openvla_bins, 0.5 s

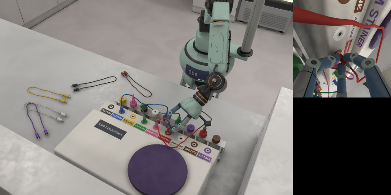R 99 121 1140, -68 71 19, -56 -33 -75, 10, tips 0 -13 147, 12 5 147, -12 6 147. Base. Camera 1027, 1 -71 -70

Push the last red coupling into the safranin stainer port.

128 128 128 128 128 128 0 128 128 128 128 128 128 128 128 128 128 128 128
